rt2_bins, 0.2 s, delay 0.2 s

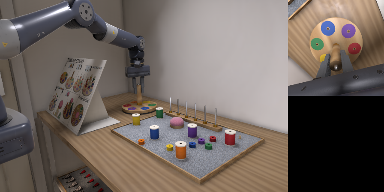R 722 86 94, 0 0 -100, -89 46 0, 24. Base. Camera -19 -650 333, 70 67 -25, 68 -73 -5

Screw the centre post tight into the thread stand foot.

0 128 128 128 128 126 45 212 128 128 128
